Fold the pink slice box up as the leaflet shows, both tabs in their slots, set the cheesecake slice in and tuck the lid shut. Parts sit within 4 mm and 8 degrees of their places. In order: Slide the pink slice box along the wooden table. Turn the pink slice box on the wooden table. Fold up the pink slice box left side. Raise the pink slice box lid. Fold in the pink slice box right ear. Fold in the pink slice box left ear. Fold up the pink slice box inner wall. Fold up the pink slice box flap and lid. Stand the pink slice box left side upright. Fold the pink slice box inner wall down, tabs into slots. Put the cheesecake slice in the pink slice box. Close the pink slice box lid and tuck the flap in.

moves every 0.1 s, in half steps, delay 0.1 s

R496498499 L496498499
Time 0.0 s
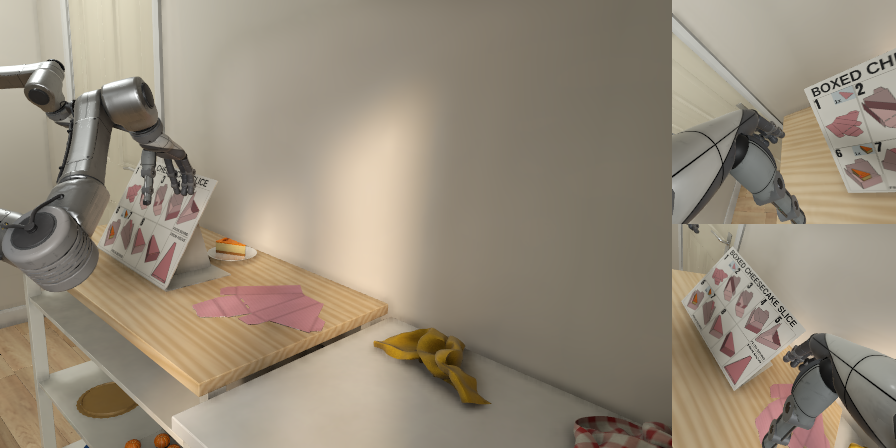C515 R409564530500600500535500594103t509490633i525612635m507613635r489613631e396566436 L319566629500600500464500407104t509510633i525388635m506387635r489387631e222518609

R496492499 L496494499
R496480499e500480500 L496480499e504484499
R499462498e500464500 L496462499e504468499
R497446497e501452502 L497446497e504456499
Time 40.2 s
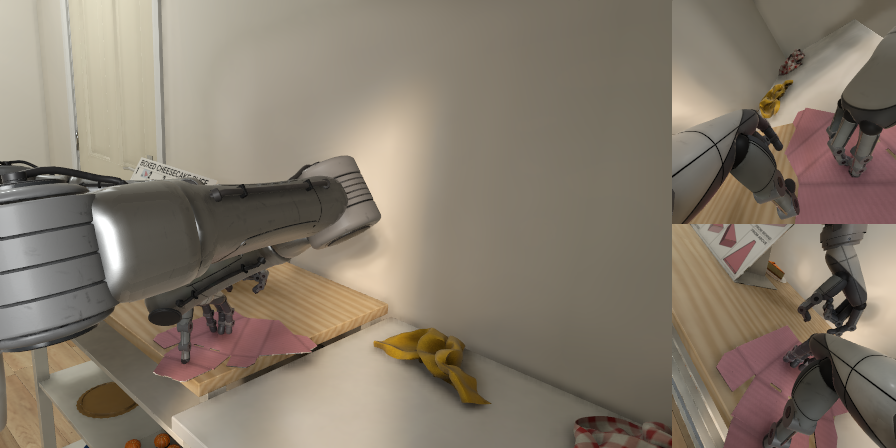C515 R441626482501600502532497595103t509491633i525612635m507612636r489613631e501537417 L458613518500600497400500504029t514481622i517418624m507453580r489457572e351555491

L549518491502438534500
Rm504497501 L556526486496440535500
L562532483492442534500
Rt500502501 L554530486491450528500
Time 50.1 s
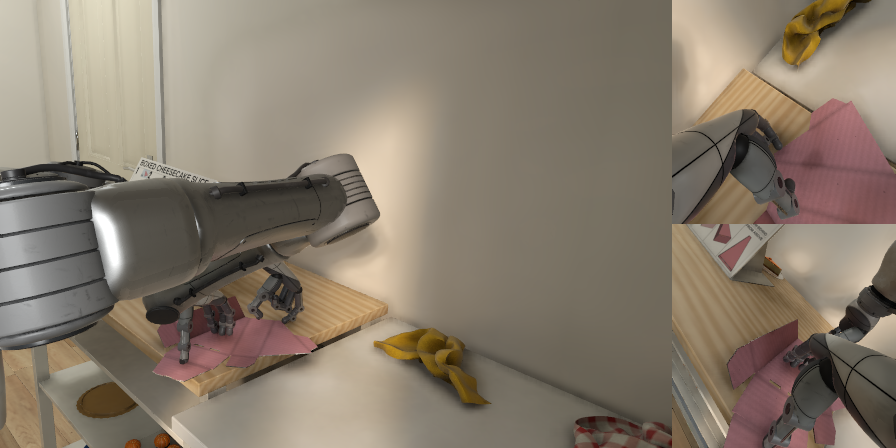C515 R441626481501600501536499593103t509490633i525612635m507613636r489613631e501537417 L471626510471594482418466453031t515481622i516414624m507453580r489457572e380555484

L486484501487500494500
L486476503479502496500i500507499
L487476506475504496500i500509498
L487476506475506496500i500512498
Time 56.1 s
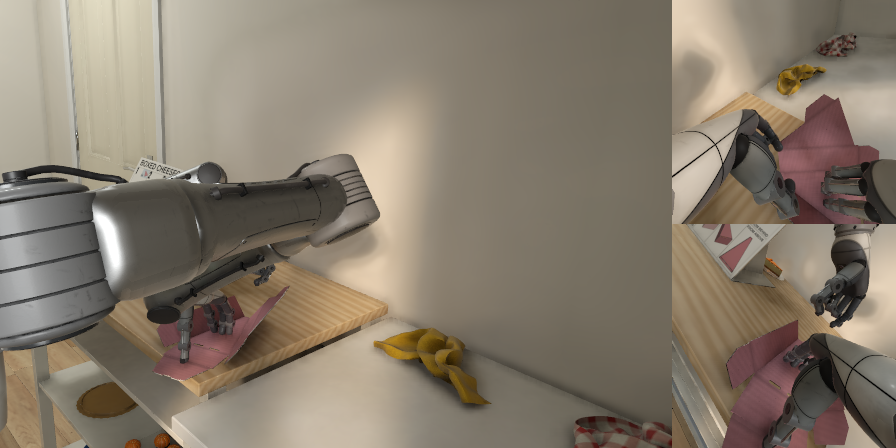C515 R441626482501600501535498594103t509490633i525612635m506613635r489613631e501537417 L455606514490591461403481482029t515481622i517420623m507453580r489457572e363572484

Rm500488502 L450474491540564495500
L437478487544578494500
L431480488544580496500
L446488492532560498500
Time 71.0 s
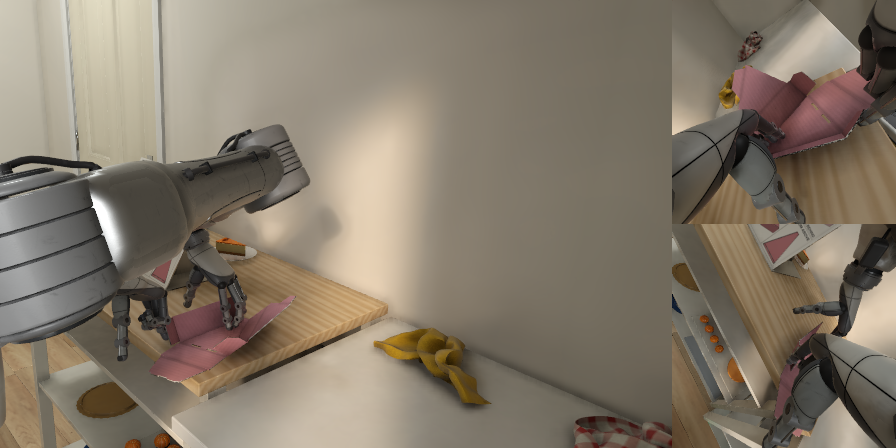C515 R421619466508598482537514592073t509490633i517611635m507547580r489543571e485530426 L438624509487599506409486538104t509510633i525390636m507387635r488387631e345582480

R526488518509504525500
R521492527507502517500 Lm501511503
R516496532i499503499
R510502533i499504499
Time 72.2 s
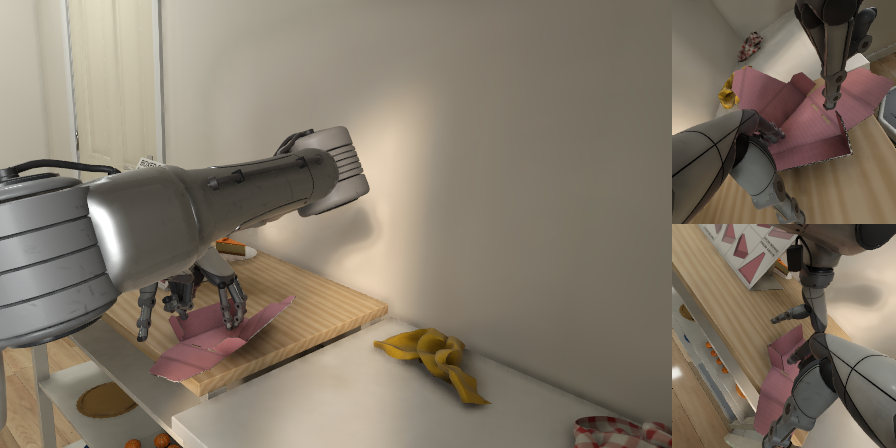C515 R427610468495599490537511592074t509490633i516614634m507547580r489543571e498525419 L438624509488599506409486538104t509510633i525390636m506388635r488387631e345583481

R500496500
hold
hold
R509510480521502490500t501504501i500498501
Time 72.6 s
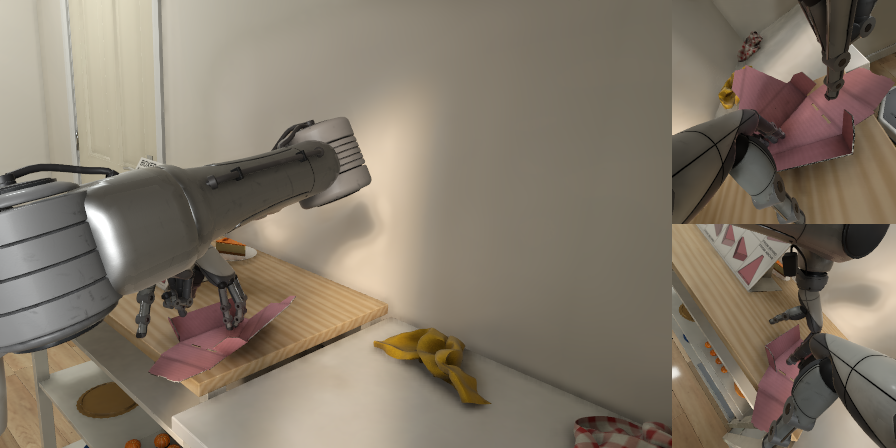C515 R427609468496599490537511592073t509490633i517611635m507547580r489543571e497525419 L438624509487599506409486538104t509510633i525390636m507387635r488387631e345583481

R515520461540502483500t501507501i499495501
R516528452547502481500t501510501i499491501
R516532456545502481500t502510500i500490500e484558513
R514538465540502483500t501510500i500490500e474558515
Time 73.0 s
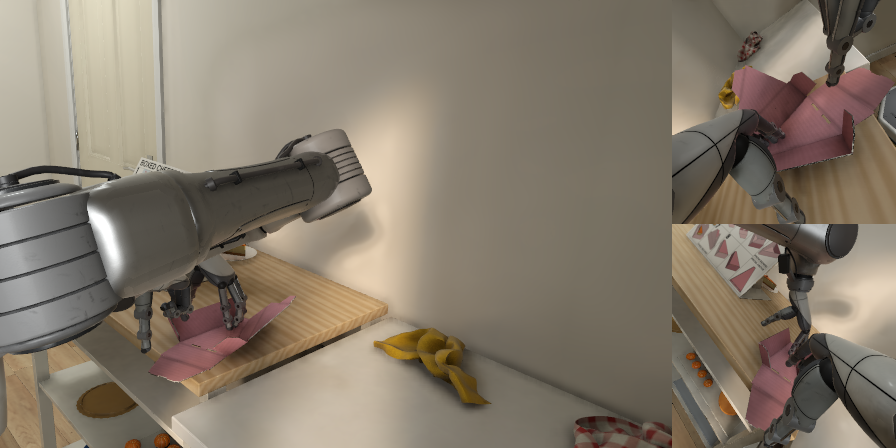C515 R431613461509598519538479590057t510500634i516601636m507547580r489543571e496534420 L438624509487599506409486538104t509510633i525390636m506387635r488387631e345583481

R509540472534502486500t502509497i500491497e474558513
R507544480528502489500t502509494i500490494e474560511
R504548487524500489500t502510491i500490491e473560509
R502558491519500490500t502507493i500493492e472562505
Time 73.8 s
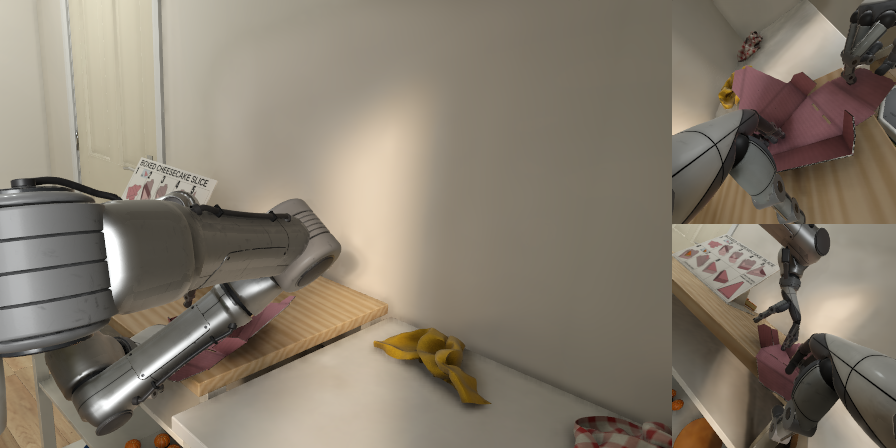C515 R434631459520587545534450580031t514518623i516583624m507547580r489543571e489557421 L438624509487599506409486538104t509510633i525390636m507388635r488387631e345583481

R514494530t500498501i500499499m500499500r500500501e512484498
R508476523t500501500i500499500r500500501e512474500 Lm500509501
R504458511t500500497i499502499r500500501e513466502 Lm500507502
R505446507498500500500e518454499
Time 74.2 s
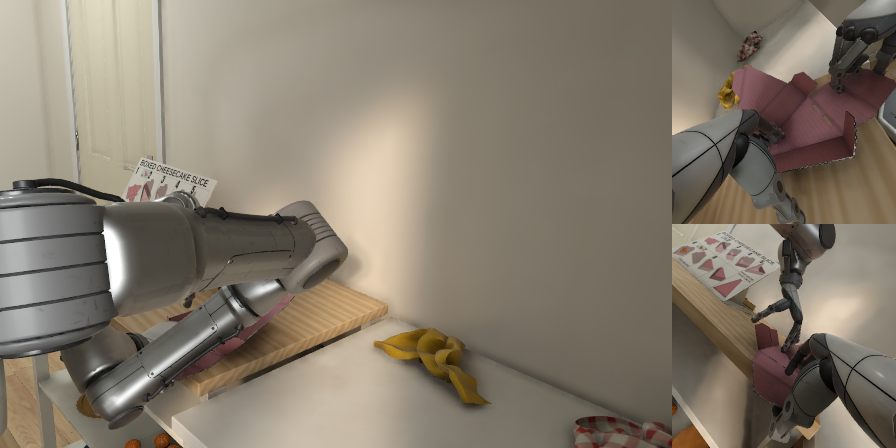C515 R436628465520587545534451580029t514518624i516582624m507547580r489543572e492552421 L438624509487599506409486538104t509510633i525390636m507390635r488387631e345583481

R508442513494500503500e522448496 Lm500506502
R511442524491500504500e525440493 Lm500506502
R512448534489500506500e527440491
R514452544485500507500 Lm500505502
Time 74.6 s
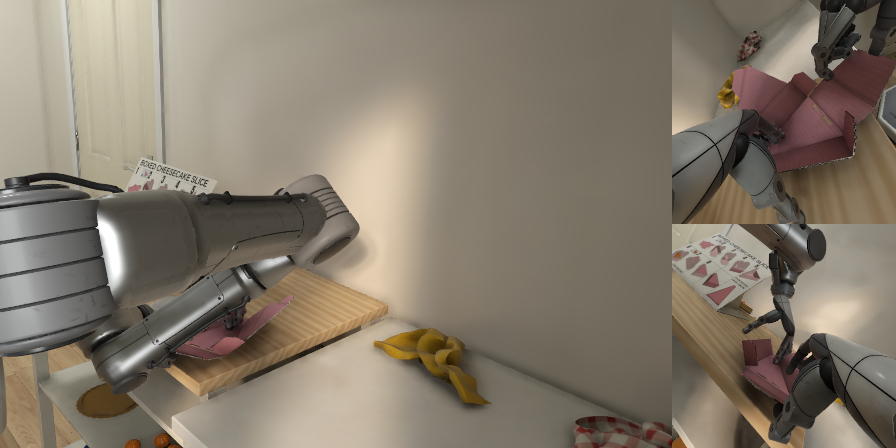C515 R438617468518589541535455582029t514518622i516582623m507547580r489543572e496541420 L438624509487599506409486538104t509510633i525390636m506389635r488387631e345582481

R514464552483500507500
R516474556481500508500e519454490 Lm500504502
R521484557481500510500t500501500e514464489
R520490555481500510500e513470492 Lm500504502
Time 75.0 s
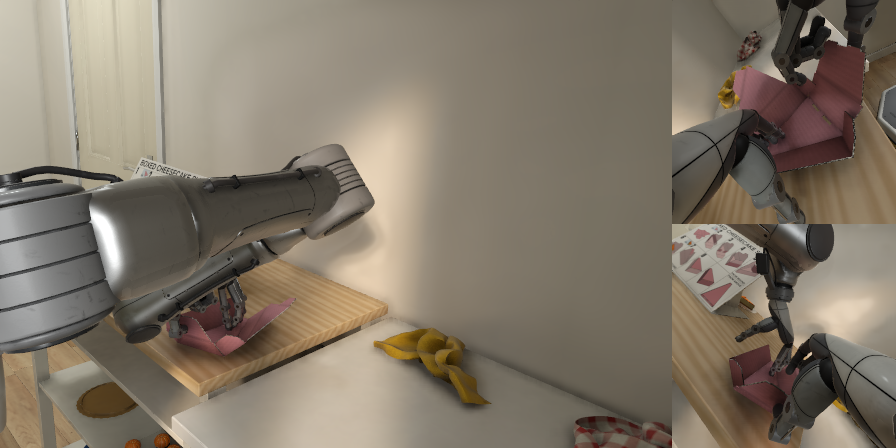C515 R441611480513595528538469587030t514518622i516582623m507547580r489543572e499531418 L438624509487599506409486538104t509510633i525390636m506389635r488387631e345583481

R520496551479500510500e505478495 Lm500503502
R516498544479500510500
R510502533483500509500t500502500 Lm500503502
R505500517491500506500 Lm500502502
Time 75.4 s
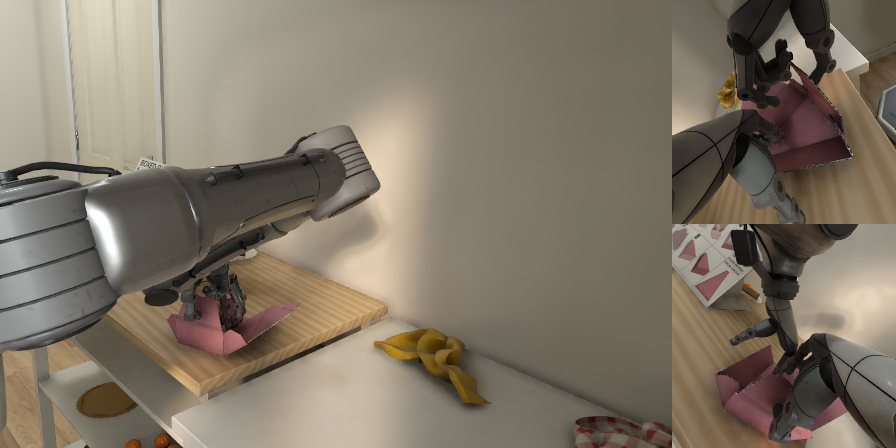C515 R444611488507599514540485591028t514518622i517580623m507547580r489543572e500527418 L438624509487599506409486538104t509510633i525390636m507388635r488387631e345582481

R501500508
Ri499505501 Li500497499m499503503
Ri499506501
R502502502498498500500i499507501 Li500497499
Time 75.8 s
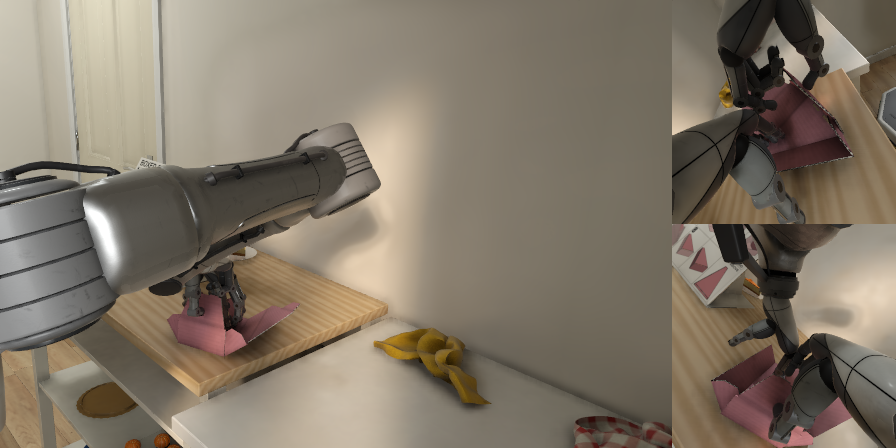C515 R444610489506599513540486590027t515519622i517578623m507547580r489543572e500527417 L437624510487599504408487538104t509510633i525389635m508388636r488387631e345582481

Ri499508501 Lm498503502
Li501498499
R500504502i500501501
R496506499496500501500t500500501i500496500 Lm498503501
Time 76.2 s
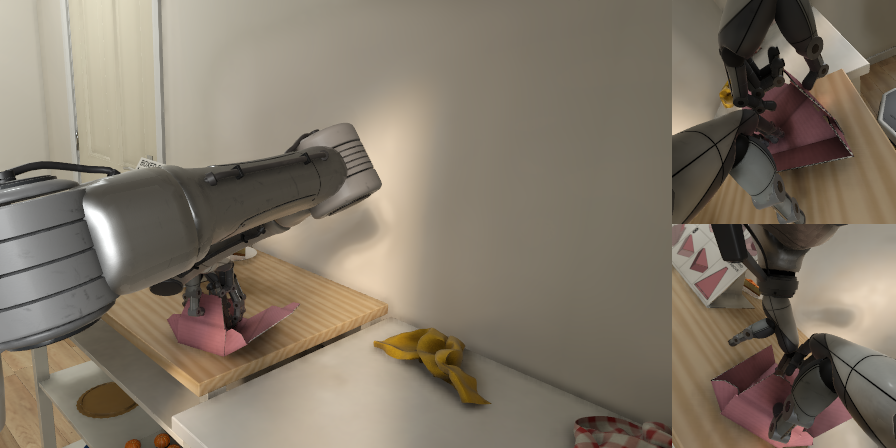C515 R444610489505599513540486591028t515519622i517580623m507547580r489543572e501527417 L437624510488599504408487538104t509510633i525388635m508387636r488387631e345582481

R493508495492500501500t500500501
R492510491491498504500t500500499i501495500 Lm498503501
R492508489491498504500t500500499i501496500 Li500495498m498502501
R494506487490498502500i500496501m500501500 Li500494498
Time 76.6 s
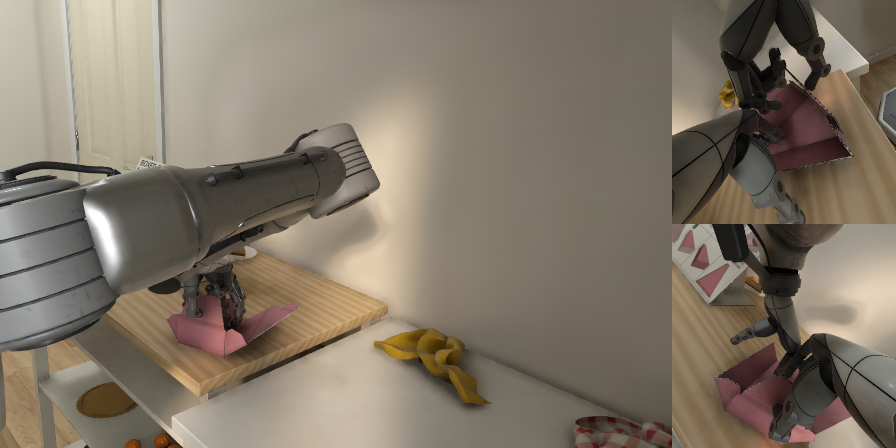C515 R443612488503600508540491591025t514519622i517574623m507546580r489543572e500527417 L438624509488599505409487538104t509510633i525390636m506388635r488387631e344583481

R492504487490500502500i501496500 Li500495498
R492504487491500504500i501495500 Li500498499
R494504487492500503500t500500501i501495500 Lm499501502
R496502487492500503500i500495500e498492500
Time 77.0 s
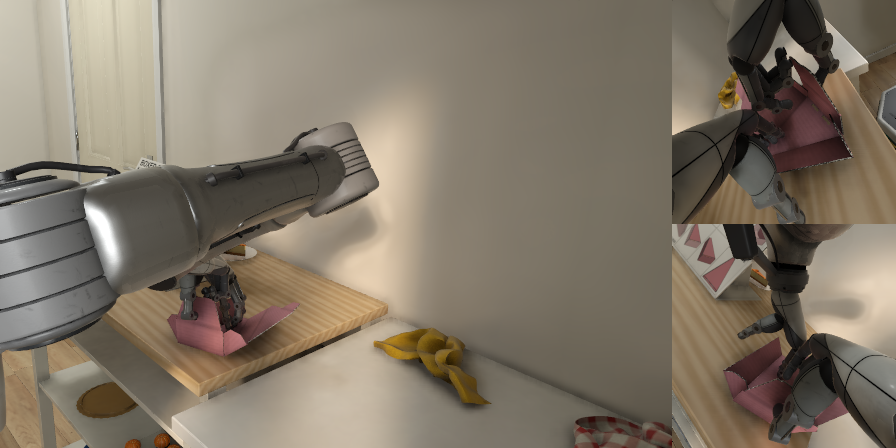C515 R441613485501600502540497592023t514518622i519568624m507547580r489543572e500527418 L438624509487599506409486539104t509510633i525391636m506388635r488387631e344582481

R496500489494500501500i500495500 Lm499500502
R499498494496500501500i500495500 Li500496499
R500498498i500495500
Ri500495500 Lm499499501
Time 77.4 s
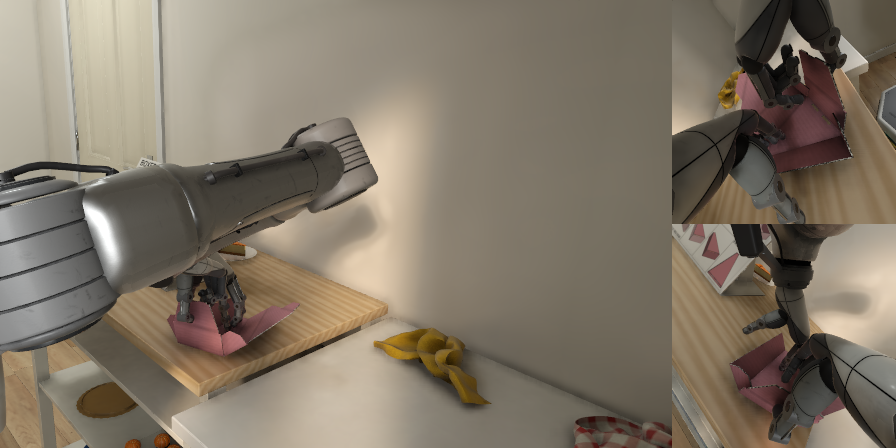C515 R440613484500600499540500592021t514518623i519564624m507547580r489543572e499525418 L438624509487599506409486539104t509510633i525390636m506388636r488387631e344582481

Ri501494500
Ri501494500
Rt500503499i500499499 Lm500499501
Rt501509498i501495496m500500499r500500498
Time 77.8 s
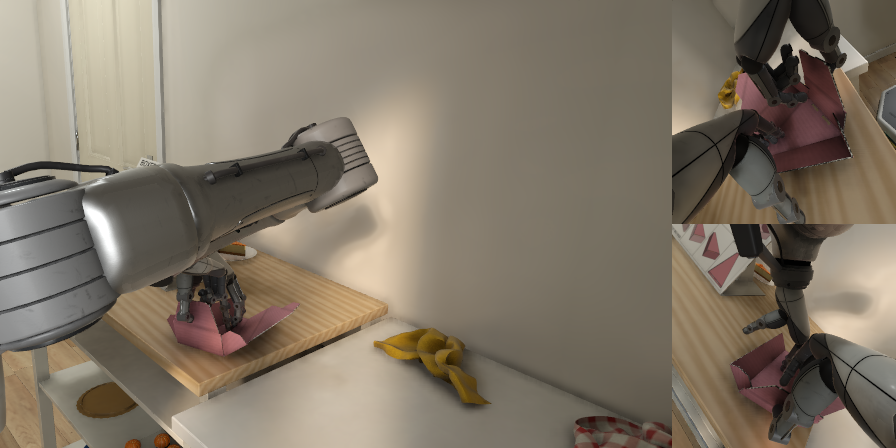C515 R440613484500600499540500592018t514518623i520557624m507547580r489543572e499525418 L438624509487599506409486539104t509510633i525388635m506388636r488387631e344582481

Rt502518496i503488491m500500496r500500497
Rt502525493i504481486r500500497 Lm500498501
Rt501521494i503484489m500500497r500500497
Rt502522493i503485492m500500497r500500497
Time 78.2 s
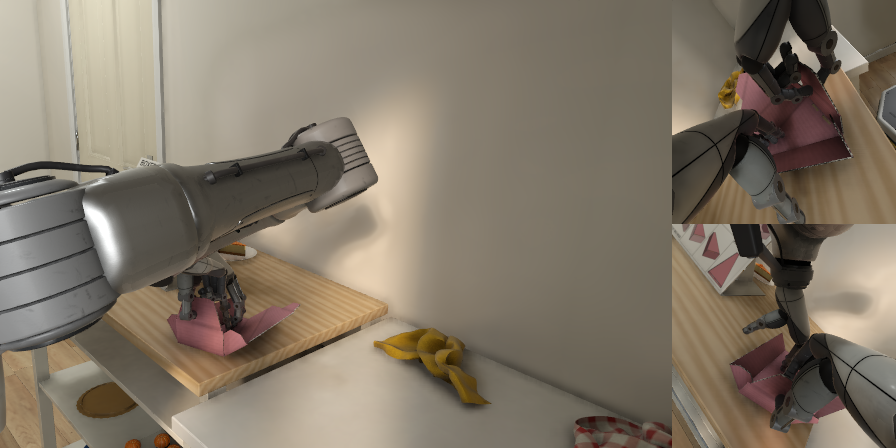C515 R440613484500600499540500592000t517532620i522547616m507547576r489544569e499525418 L438624509487599506409486538104t509510633i525388635m506388635r488387631e344582481

Rt502522494m500500497r500500497
Rt502523493i503485491m500500497r500500497
R502502498t502523491m500500497r500500497
Rt502524491i503485489m500500497r500501497 Lm500498500
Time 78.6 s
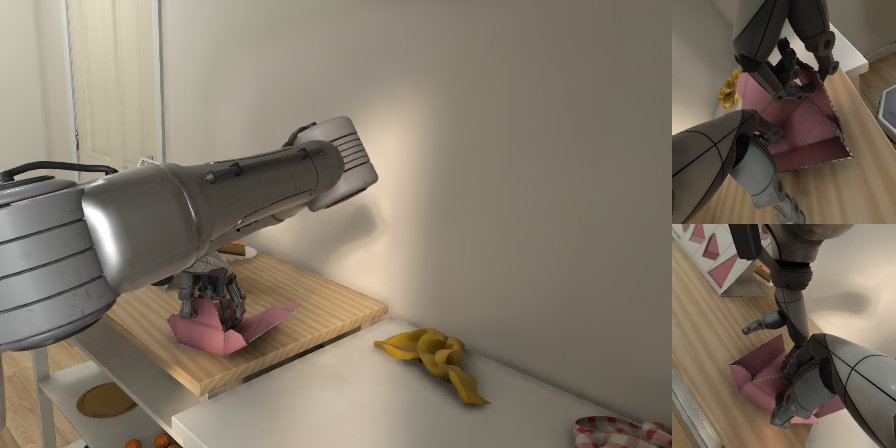C515 R440612484500600499540500592000t517532622i522545618m507547573r489544565e499525418 L438624509487599506409486538104t509510633i525388635m506388635r488387631e344582481

Rt502524490m500500497r500501497
Rt502524490m500500497r500501497
Rt502524490m500501497 Lm500498501
Rt502524490r500501498
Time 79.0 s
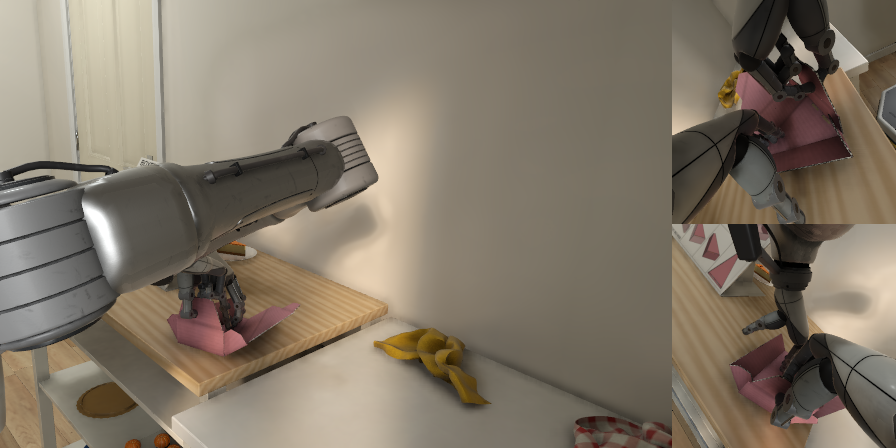C515 R440612484500600499540500592000t517532622i522545618m507547569r489545562e499525418 L437624509487599506409486538104t509510633i525388635m506387635r488387631e344583481

Rt502524490 L497508496501502508500
R502504500t502524490r500501499 L495502495501504508500
R502504502t502524490 L500486498501504508500m500498502
Rt502524490 L510464508502502510500
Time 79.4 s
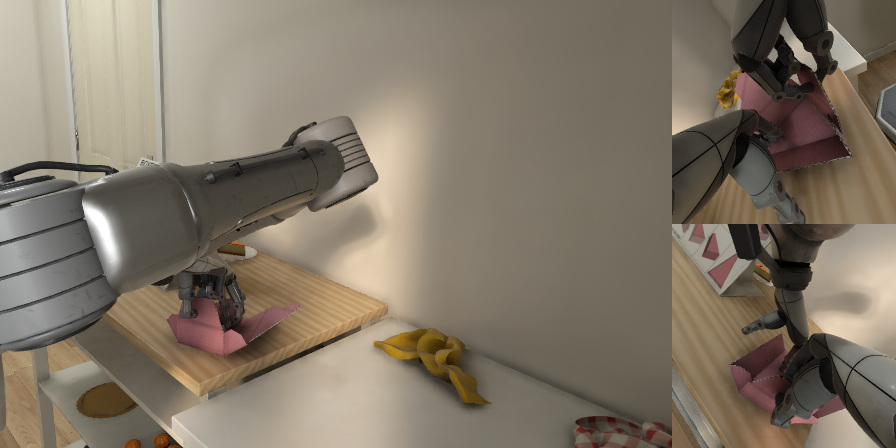C515 R441612484500600499540500592000t517532622i522545618m507548568r489546560e499525418 L437623509486599506409484539104t509510633i525388635m505386635r488387631e345582481

Rt502524490 L520444523502498510500m501500500
Rt502524490 L524434532504496509500m501502499
Rt502524491 L530436531504492511500
Rt502524491 L543438523504488513500
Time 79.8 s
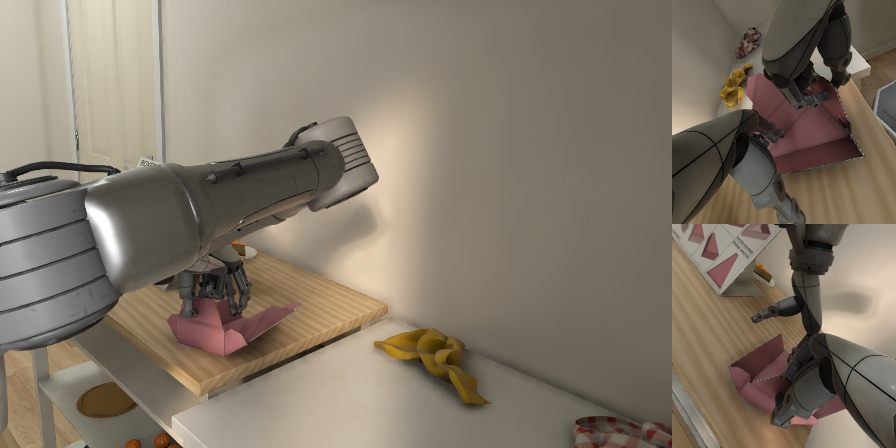C515 R441612484500600499540501592000t517532622i522545618m507548568r489546560e499525418 L441611515478597508410477537104t509510633i525388635m507387636r488387631e353572485

Rt502524491i503485488 L565442510507484517500
Rt502524491 L586442503508480521500
Rt502523491i504485488 L585452497508480519500
Rt502523491 L564468494506484513500
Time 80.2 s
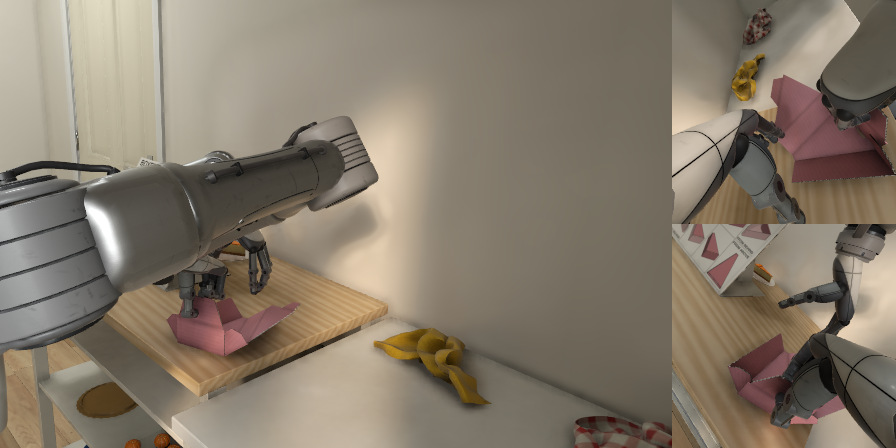C515 R441612484500600499540501592000t517532622i522545618m507548568r489546560e499525418 L454601517466594507410466526104t509510633i525388635m507387635r488387631e374561485

Rt502523491 L533486494505492507500
Rt502524491 L511494496
Rt502524491
Rt502523491
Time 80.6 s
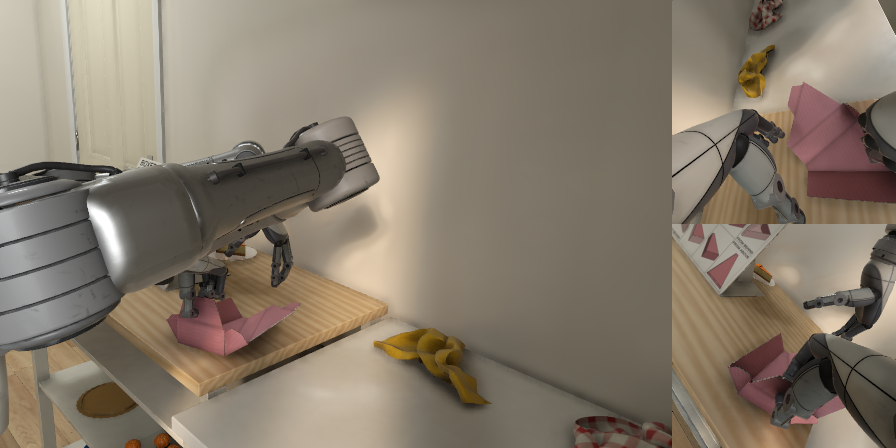C515 R441612484500600499540500592000t517532622i522545618m507548568r489546560e499525418 L460598517461592508410460520104t509510633i525388635m507387635r488387631e380558484

Rt502523490
Rt502523490 L511504492500498502500
Rt502524491 L529512480501494508500
Rt502524491 L548524471503492516500
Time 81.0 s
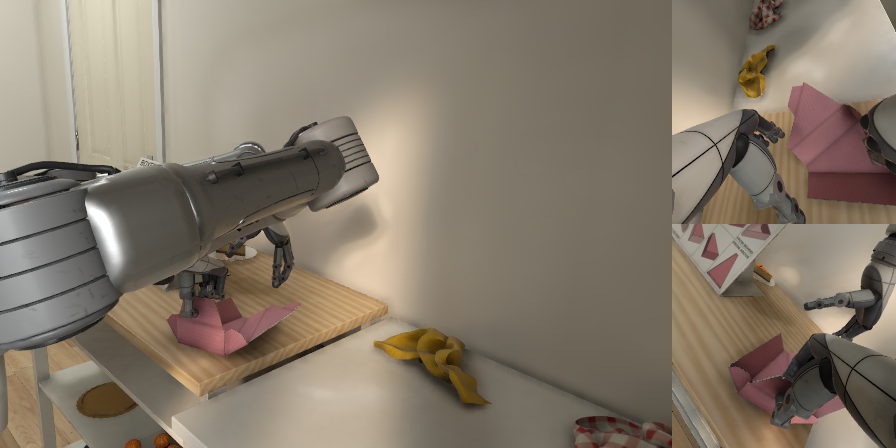C515 R441612484500600499540500592000t517532622i522545618m507548568r489546560e499525418 L464600515458590507411457518104t509510633i525388635m507387635r488387631e383558483

Rt502523491 L557536465504492522500
Rt502523491 L551550466504494522500
Rt502523491 L535560469504496520500
Rt502524491 L517556472505498515500
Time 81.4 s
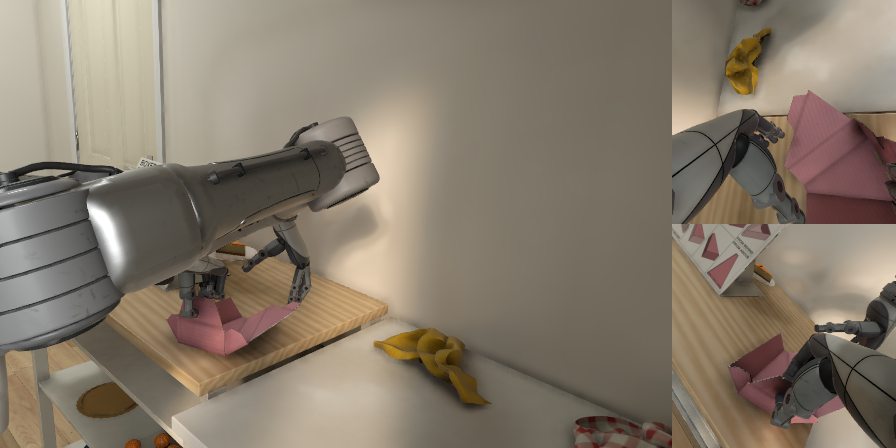C515 R441612484500600499540501592000t517532622i522545618m507548568r489546560e499525418 L472609509446584506417445513104t509510633i525388635m507387635r488387631e400556474

Rt502524491 L500542476504498511500e525504483
Rt502524491 L478526480503500508500e487504508
Rt502523491 L456516484501500506500e458514526
Rt502523490 L445508490
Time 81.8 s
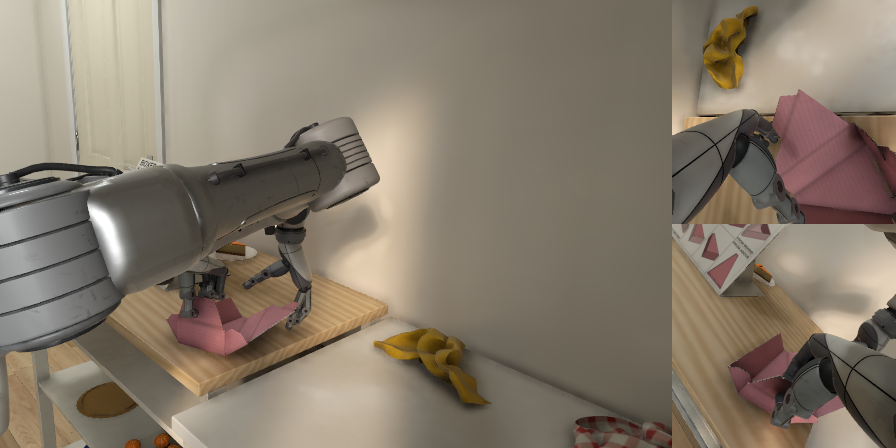C515 R441612484500600499540500592000t517532622i522545618m507548568r489546560e499525418 L469616505440579508421439512104t509510633i525388635m507387635r488387631e398559475

Rt502523490 L446504496
Rt502524490 L451500501499500496500
Rt502524490 L456500502498500490500
Rt502524490 L458500504497500484500
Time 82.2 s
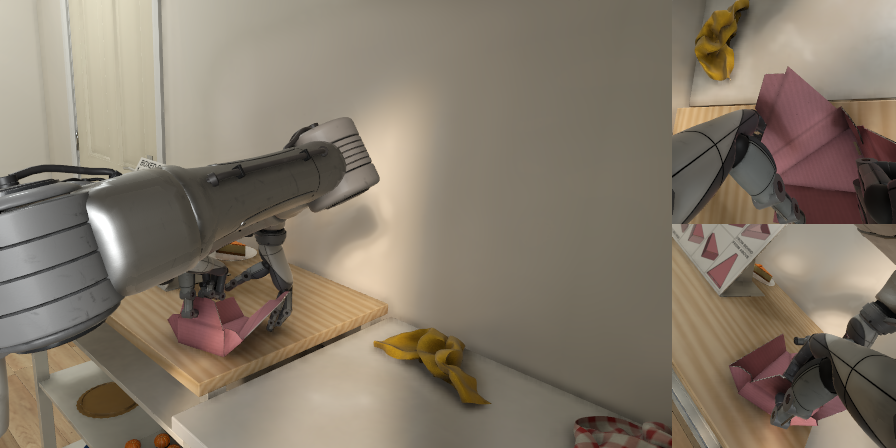C515 R441612484500600499540501592000t517532622i522545618m507548568r489546560e499525418 L459616505442581508419442512104t509510633i525388635m507387635r488387631e384563481

Rt502523490 L456502506496500478500i501500500
Rt502523490 L456504506495502474500
Rt502523491 L460504505495502470500
Rt502523491 L472504503496500476500
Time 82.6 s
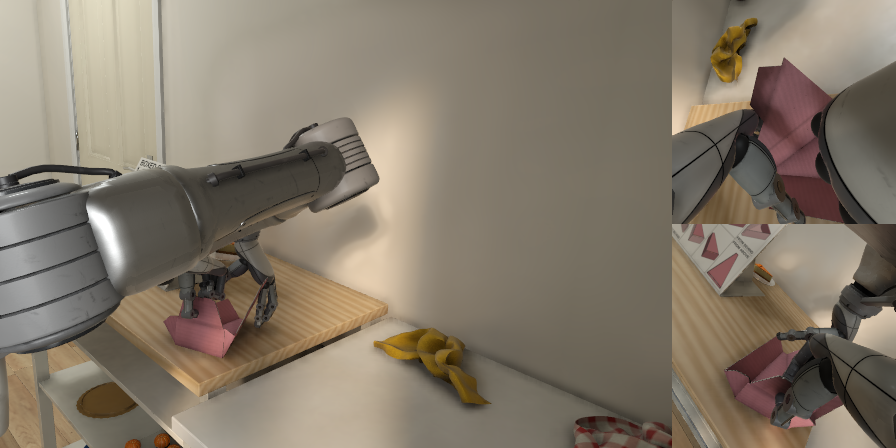C515 R441612484500600499540501592000t517532622i522545618m507549568r489546560e499525418 L451617507460592505409460514104t509510633i525388635m507387635r488387631e367569485

Rt502523491 L484504501
Rt502524491
Rt502524491
Rt502524491 Li499499500
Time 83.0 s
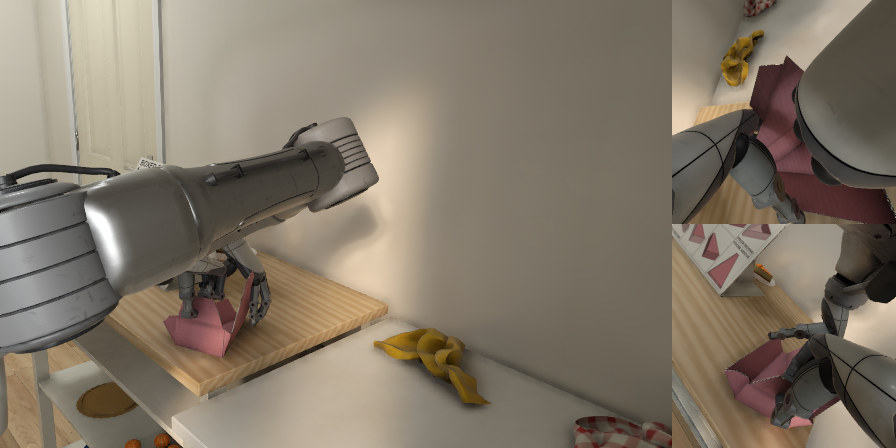C515 R440612484500600499540501592000t517532622i522545618m507549568r489546560e499525418 L450618507463593504408462513104t509510633i525388635m507387635r488387631e363571485

Rt502523490i504485487
Rt502523490 L496498503501512496500
Rt502523490 L490500512497532486500
Rt502523491 L485502517494540479500
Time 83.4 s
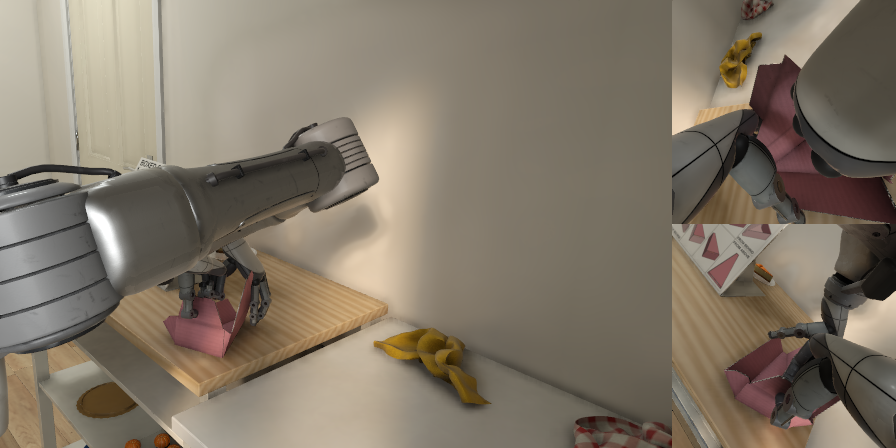C515 R440612484500600499540501592000t517532622i522545618m507549568r489546560e499525418 L449618509469595508409468527104t509510633i524387635m507387635r488387631e361571485

Rt502523491 L484504515493536473500
Rt502523491 L486508513490526469500
Rt502523491 L488516510486518466500
Rt502523491 L487522508483512464500i501500500
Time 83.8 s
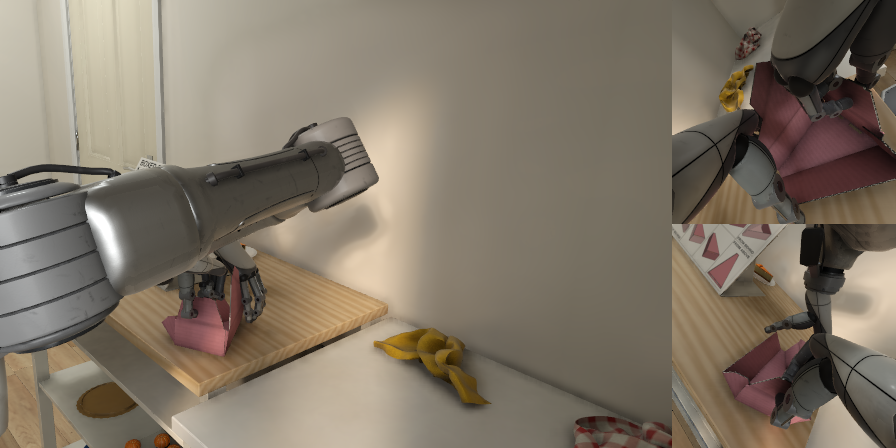C515 R440612484500600499540501592000t517532622i522545618m507549567r489546560e499525418 L448620511488599505411487543104t509510633i524387635m507387635r488387631e354575484

Rt502523491 L489526506483508464500
Rt502524491 L492522503487504472500i501501500
Rt502524491
Rt502524491 Lt501496502
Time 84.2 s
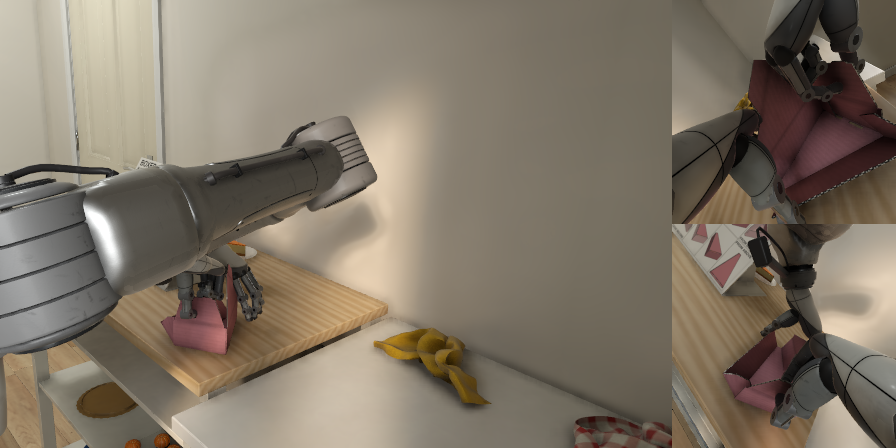C515 R440612484501600499539501592000t517532622i522544618m507549568r489546560e499525418 L448622512506600496412507546104t508513632i525387634m507387635r488387631e350580482

Rt502524491i503486488
Rt502524491 Lt501495502i500502501
Rt502519494i503489492 L498514498500498498500t501495502i500504502m500504500r500504500
Rt501515495i502492494 L502514500500494498500m500507500r500508500
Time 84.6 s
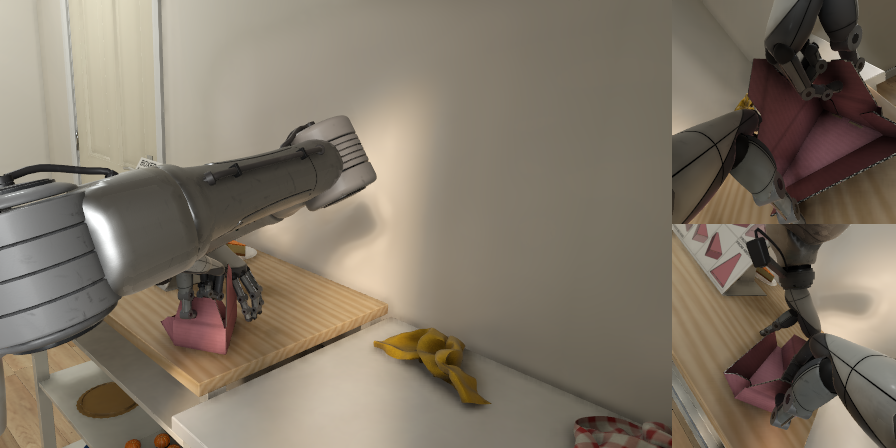C515 R440612484501600499539501592000t517532622i522544618m507549568r489546560e499525418 L448622512506600496411507545104t508514632i525387635m507388635r488388631e350580482

Rt501513496i501494496 L506516499500492498500i500503501m500510500r500510500
Rt501511497i501496497 L509516496502492498500t501495502i500499500m500511500r500511500
Rt501510497i501497498 L511512494502492500500m500511500r500511500
Rt501509498i501498499 L513510492502492502500m500511500r500511500
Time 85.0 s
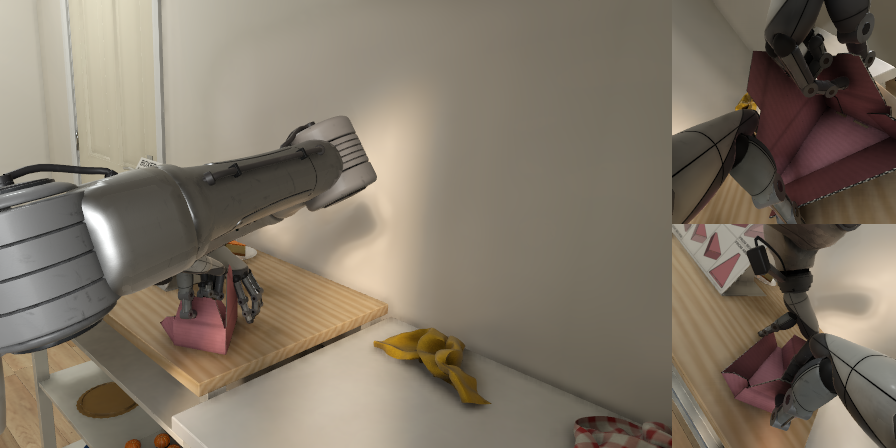C515 R440612484501600499540501592000t516530622i522544618m507549567r489546560e499525418 L449624513505600498408505539104t508518630i525389635m507403635r488404631e350581482

Rt501509498i500499499 L512506490500490502500m500511500r500511500
Rt501508498 L510502490500488502500m500511500r500511500
Ri500500501 L508500488500488502500m500511500r500511500
L506498489500488502500m500511500r500511500
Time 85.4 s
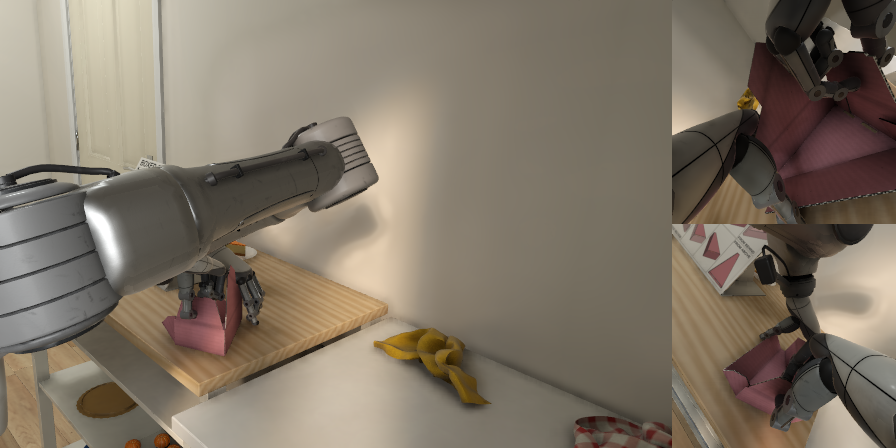C515 R440612484500600499540501592000t516530621i522544618m507549567r489546560e499525418 L450624512503600499406503534098t508516631i525388635m507415635r488416631e350582482

L506494487500488502500m500511500r500511500
R502500498t501507499i500499499 L504494487501488504500m500511500r500511500
L504494487501490504500m500511500r500511500
R500500498t501508499 L504496489500492502500t501494502i500501501m500501500r500502501
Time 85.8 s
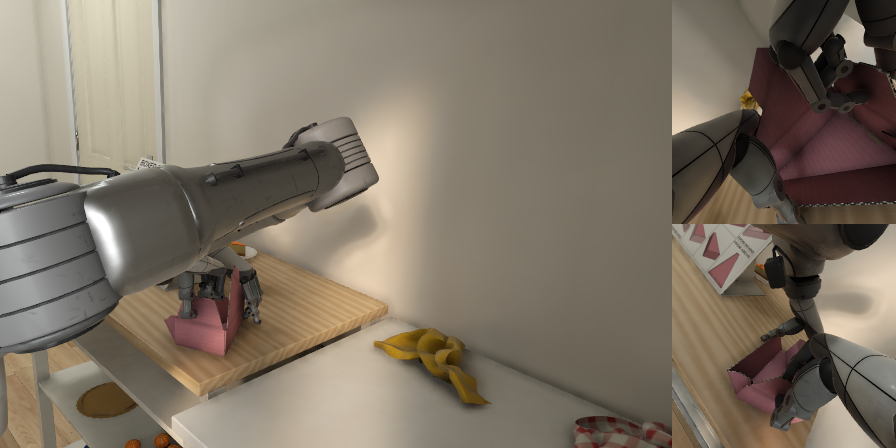C515 R440612484500600499540501592000t516530622i522544619m507549568r489546560e500525418 L451623511500600499404500527091t508514632i525388635m507426636r488430631e349582482

L504498491t500490503i500504501m500500498r500483500
L502498489t500487503i500505501m500500498
R502500498 L502498489500498500500t500489503i500502500
R504498497 Lt500491502i500496499m500504499
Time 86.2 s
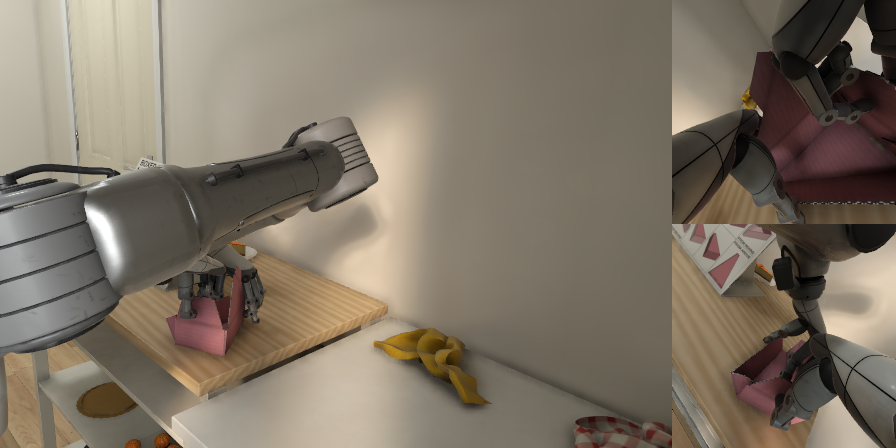C515 R440612484500600499540501592000t516531622i522545619m507549568r489546560e499525418 L451622510500600500403500526081t509508634i524397637m507425635r488414631e349581482

L503500493t499495501m499505498
Lt498495501r500501500
L501500494t498497501i500501500m500503499
L499498494t498497501
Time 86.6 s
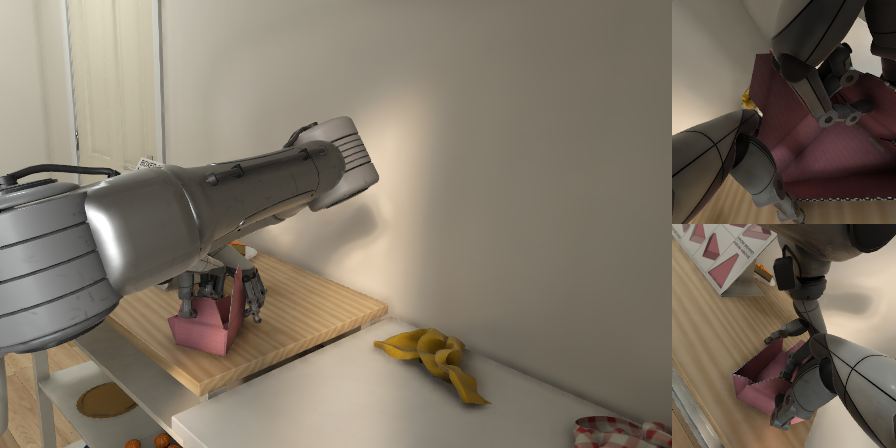C515 R440612484500600499540501592000t516531622i522545619m507549568r489546560e499525418 L452622510499600500403500526083t509508633i525392636m506426635r488413631e349581482

Lt498496501
L501500496t498495501r500499500
Lt498495501
Lt497496501m500503499
L501500494t497497500
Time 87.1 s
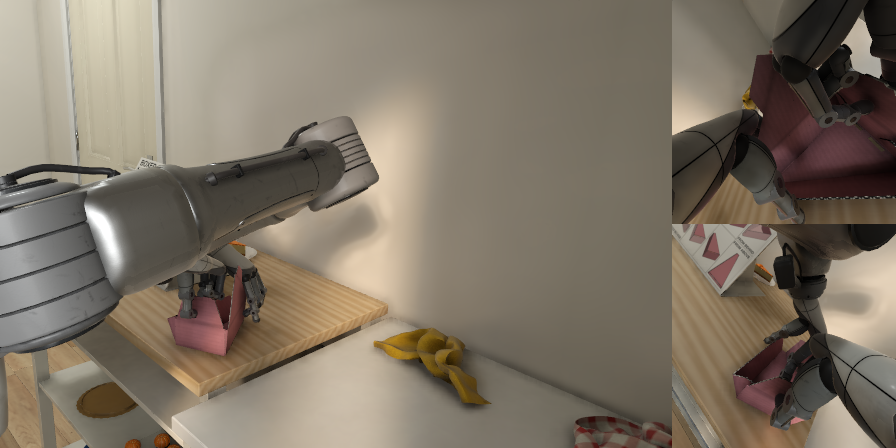C515 R440612484500600499540501592000t516531622i522545619m507549568r489546560e499525418 L452622510500600500403500526083t509509633i525394636m507425635r488413631e349581482

Ri500498498 Lt497497500r500501500
Lt497496500
Lt497495501i500502500m500505499
L501498496t497494501i500503500r500501500
Lt496493501i500503500m500505499
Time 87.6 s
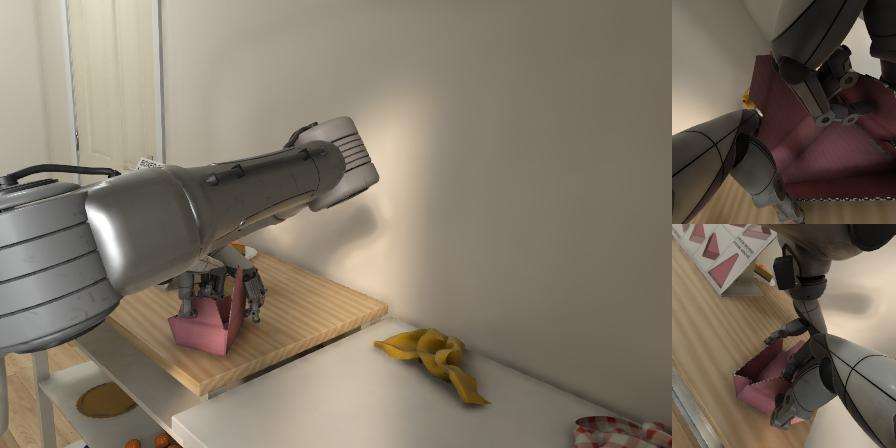C515 R440612484500600499540501592000t516531622i522545618m507549568r489546560e499525418 L452621510500600500403500526080t509507634i524396637m507426636r488414631e349581482

Lt496492501i500503500m500505499r500502500
Lt496493501m500506499
Lt495494500i500502500
Lt495494500m500506498r500502500
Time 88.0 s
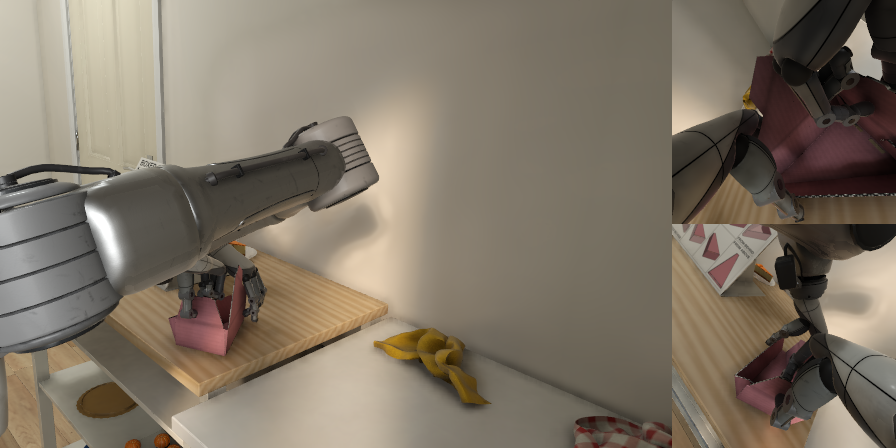C515 R440612484500600499540501592000t516531622i522545618m507549568r489546560e499525418 L452621510500600499403500525074t510503635i524399637m507427636r488416631e349581482

Lt495494500i500501500m500506498
Lt495494500i500501500m500507498
Lt495494500r500502500
Lt495494500i500501500
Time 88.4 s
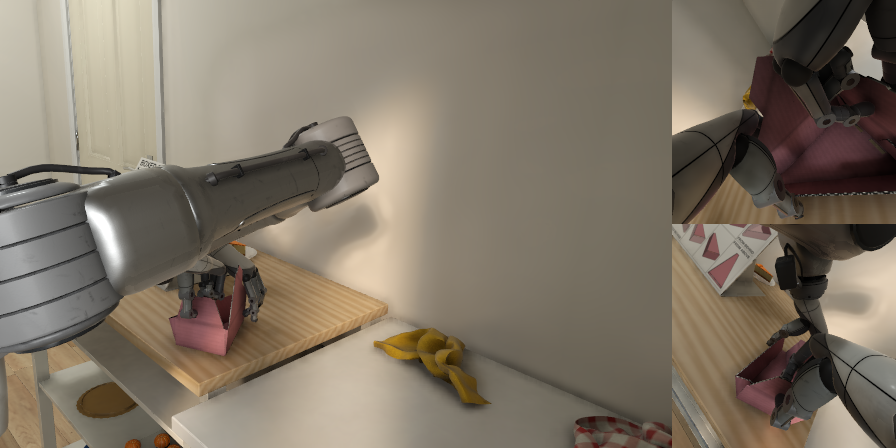C515 R440612484500600499540501592000t516531622i522545618m507549568r489546560e499525418 L452621510500600499403500525070t510500635i524400637m507428636r488417631e349581482

Lt495494500i500501500
Lt495495500i500502500m500507499r500502500
Lt495495500
Lt495495500m500506499
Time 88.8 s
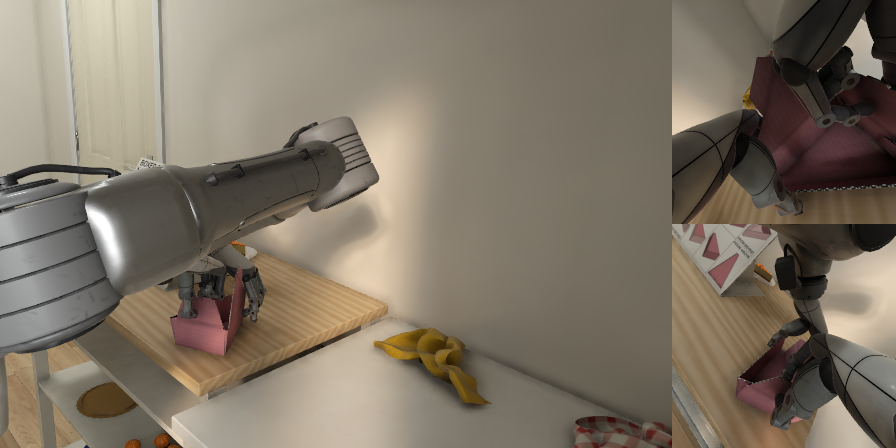C515 R440612484500600499540501592000t516531622i522545618m507549568r489546560e499525418 L452621510500600499403500525065t511497635i524402637m506430636r489420631e349581482

Lt495495499i500501500m500506498r500502500
Lt495496499
Lt494496499i500502500m500506498
Lt495495499i500504499m500508498r500502500
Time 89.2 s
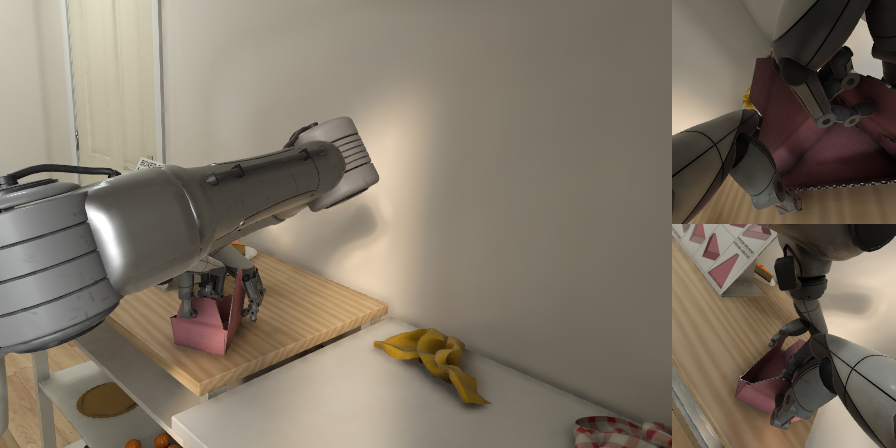C515 R440612484500600499540501592000t516531622i522545618m507549568r489546560e499525418 L452622510500600499403500525060t511495634i524404637m506432636r489422631e349582482

Lt495494499
Rt502506499 Lt495493499i500504499m500508498
Lt495491499i500505499m500510498r500502500
Lt495491499i500506500m500511499
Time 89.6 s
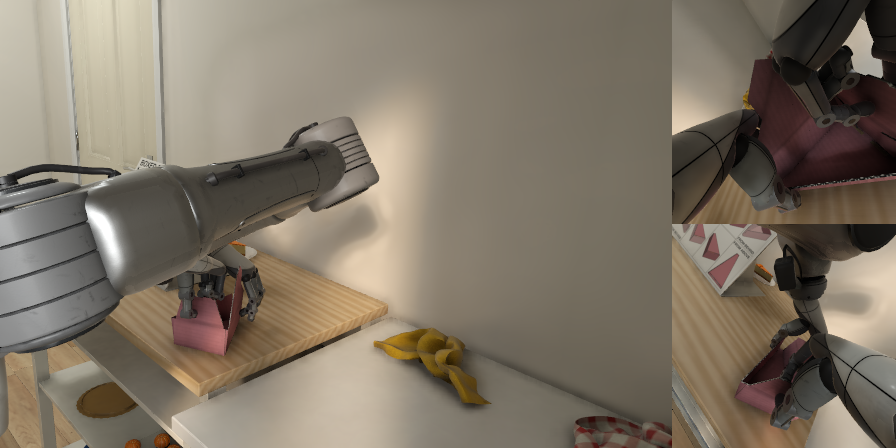C515 R440612484500600499540501592000t516531622i522545618m507549568r489546560e500525418 L452622510500600499403500525051t512490634i524409635m507436636r489423631e349582482

Lt495490499i500506500m500512498
Rt502507498 Lt495490499i500505500m500512497r500502500
Rt502507498 Lt495490499
R502500500t502506498 Lt495491499m499508497
